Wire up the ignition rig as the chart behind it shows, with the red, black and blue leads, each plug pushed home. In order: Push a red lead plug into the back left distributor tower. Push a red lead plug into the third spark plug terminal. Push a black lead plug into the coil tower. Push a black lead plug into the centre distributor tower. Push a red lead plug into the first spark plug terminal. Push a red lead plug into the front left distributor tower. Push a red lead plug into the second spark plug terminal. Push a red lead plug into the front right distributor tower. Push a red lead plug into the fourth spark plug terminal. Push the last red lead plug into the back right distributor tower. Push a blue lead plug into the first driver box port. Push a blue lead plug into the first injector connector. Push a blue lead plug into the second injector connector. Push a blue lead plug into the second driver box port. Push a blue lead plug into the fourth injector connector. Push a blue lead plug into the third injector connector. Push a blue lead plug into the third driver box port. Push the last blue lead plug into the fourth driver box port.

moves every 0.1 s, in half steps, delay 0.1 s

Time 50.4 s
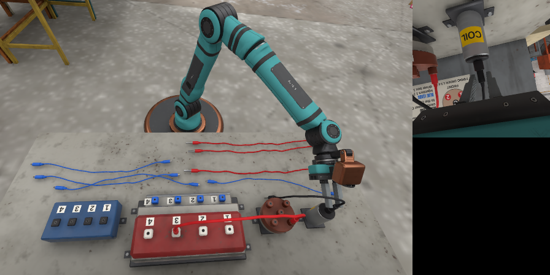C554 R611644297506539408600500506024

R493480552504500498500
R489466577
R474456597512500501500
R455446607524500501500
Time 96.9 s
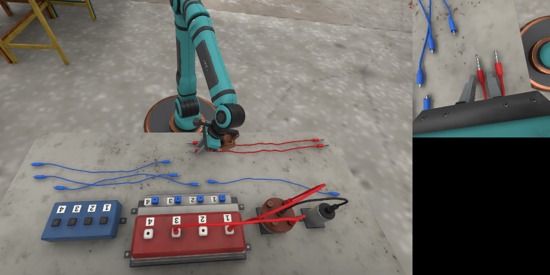C554 R504676364458591496489500599024

hold
hold
hold
R500498502500500498476
hold
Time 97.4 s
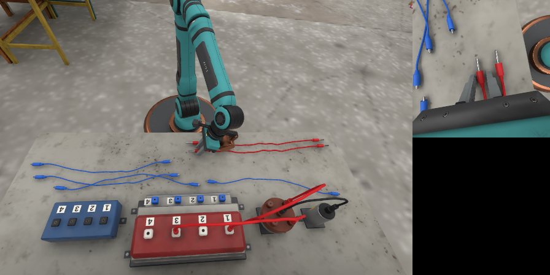C554 R504677364458591496489500599024

hold
hold
R500496502
R500482500
R498462498
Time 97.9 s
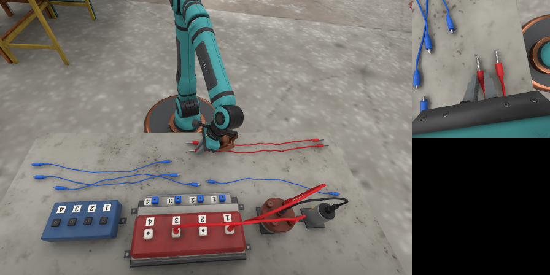C554 R504677364459591496489500599013

R499434490500504496500
R498414478501508490500
R498400458501518476500
R499398442500528460500
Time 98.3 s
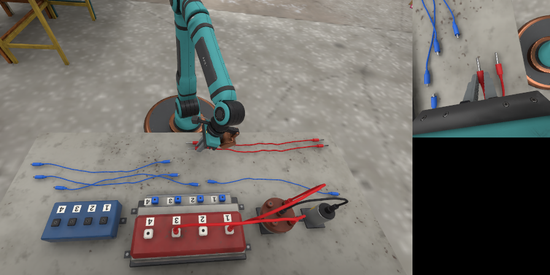C554 R504669362460592496491500600013

R499402426498538448500
R500410416496542442500
R502420410492544438500
R502426405488544437500
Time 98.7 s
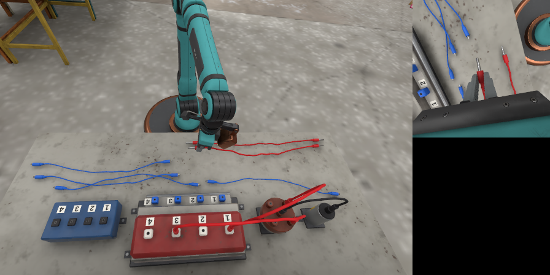C554 R504653352484599501509500600013

R503432400483546438500
R504434395478546437500
R502438391474546439500
R500442387470546441500
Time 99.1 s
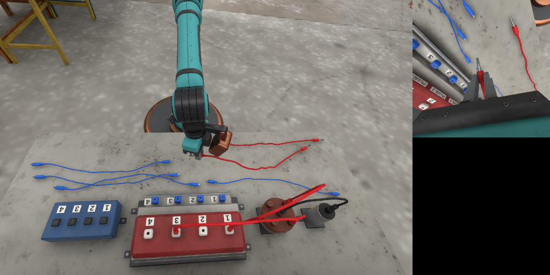C554 R505642336518598494534500594013

R501444386467546443500
R500448386462548443500
R504454384459548445500
R507460382455548448500
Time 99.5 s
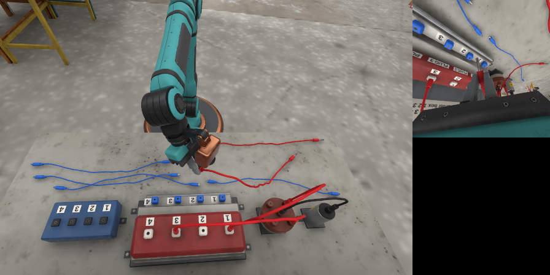C554 R505633317544585470556500583013

R509466379452548451500
R510472376450548456500
R512482377454542464500
R513498384463534473500
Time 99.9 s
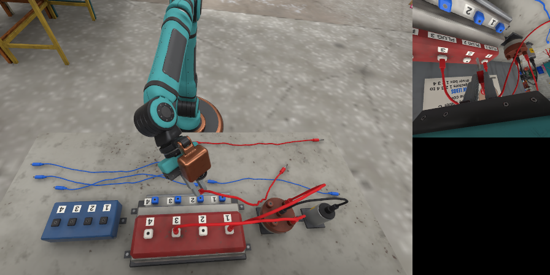C554 R506627297553560440576499565013

R514518410473524482500
R515532440
R511536472
R509530489
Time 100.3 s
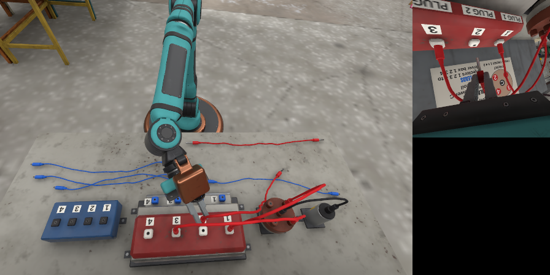C554 R508629280548542423585499553013

R504520498
hold
hold
hold
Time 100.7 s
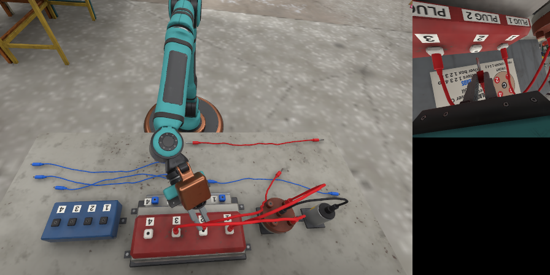C554 R509633279548541422585500552013

hold
hold
hold
R502496504
hold
hold
R502496504
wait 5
R501500503498500499500
R501506503
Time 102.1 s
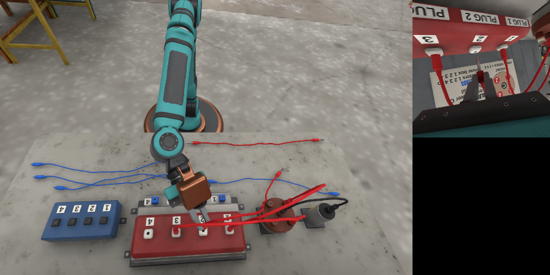C554 R509633279548541422585500552013

R501510503497500498500
R501510503
R501512503
R499512502
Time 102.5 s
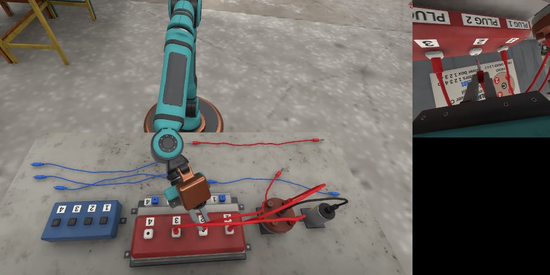C554 R509635279548539422585499552013

R499514502
R501512503
R502512504
R501514503
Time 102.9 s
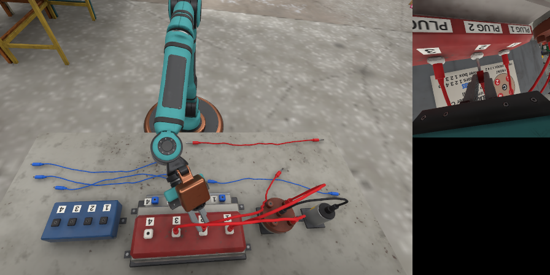C554 R509637279548539422585499552013

R501514503
R501512503
R501512503
R501516503
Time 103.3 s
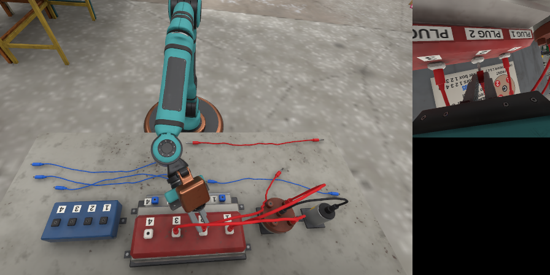C554 R509639279549539422585499552013

R501516503
R502516501
R502518501
R502520501
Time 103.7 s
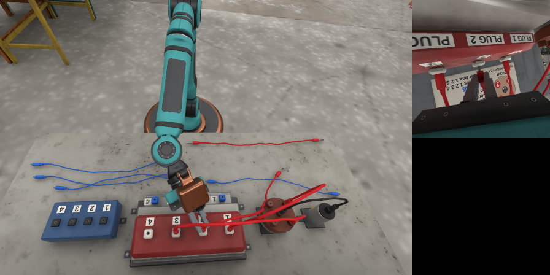C554 R509641279549538421585500552013

R502520501
R499518502
R501518503
R501520503
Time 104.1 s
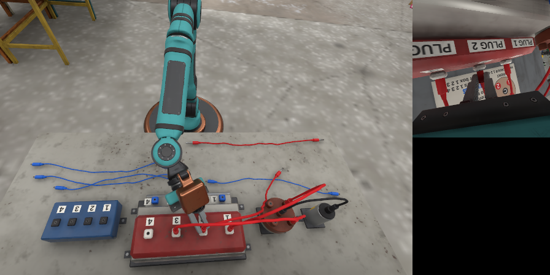C554 R509644279548538421585500552013

R501518503
R501498503500500500500
R501498503502500501500
hold
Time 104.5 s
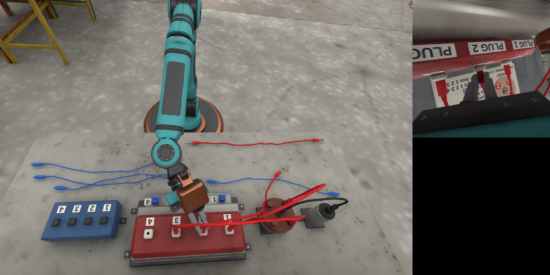C554 R509644279549537421585500552013

hold
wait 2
R499498502502500501500
hold
hold
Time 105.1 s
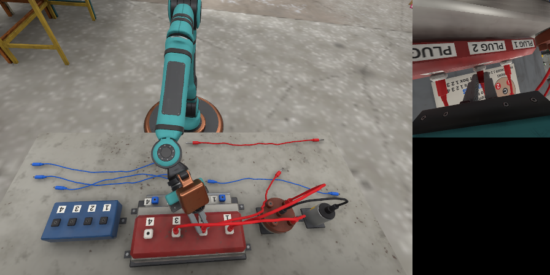C554 R509644279549538421585500552013

hold
R501500503
hold
hold
R501496503500500500500
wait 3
R501498503500500500515
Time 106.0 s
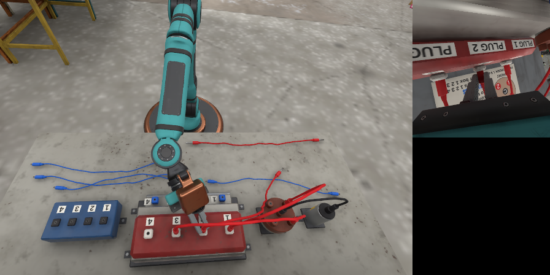C554 R509644279549538421585499552013

R501498503500500500511
hold
R501496503
hold
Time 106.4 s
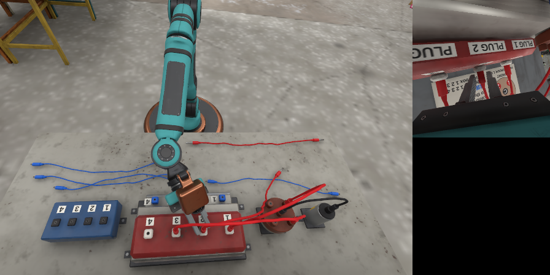C554 R509644279549538421585499552024

R494492513
R485488528
R470476552
R459466574501502503500
R452454597502502504500
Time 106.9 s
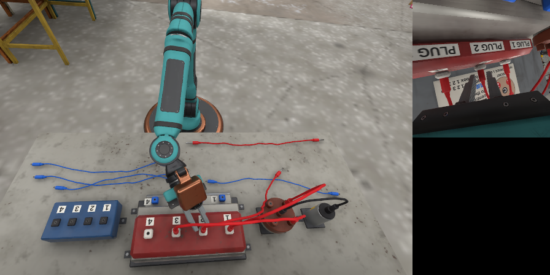C554 R507643282549538421585499552024

R453446614507500504500
R475454614517500510500
R504468601531500519500
R532482585541500525500
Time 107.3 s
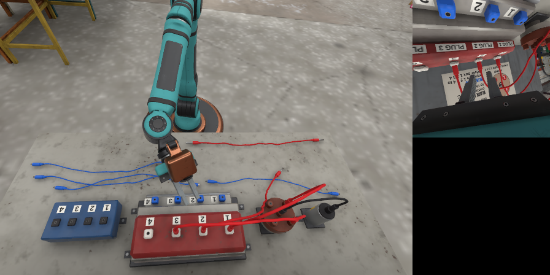C554 R500635298548541422585500552024

R548490574549500530500
R555492571555500534500
R562496571560500537500
R566500572565502540500
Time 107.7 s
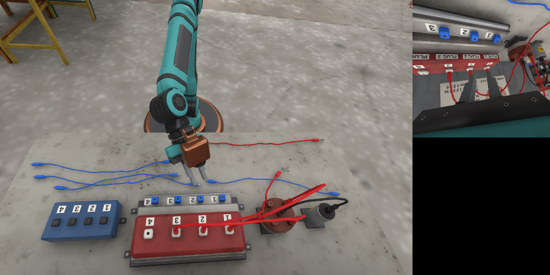C554 R507634311540566436585499553024

R573502569568508542500
R577502566569518540500
R579502559567530536500
R577502555566540530500
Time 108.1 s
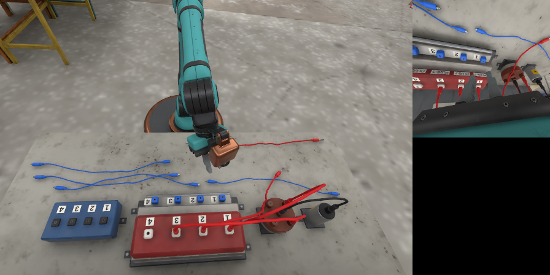C554 R518634322521591464587500549024

R576502548563548526500
R577502545565552522500
R579504541565554515500
R581506537566554510500
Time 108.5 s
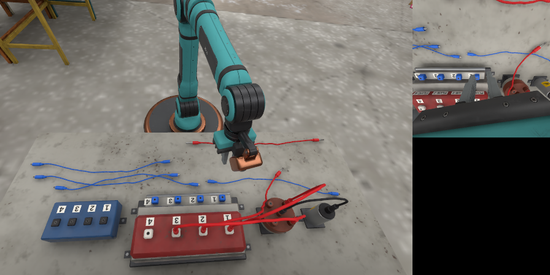C554 R530635330501600495596500526024

R585510535564556504500
R591512532561560499500
R601516530548566496500
R609520527532572492500
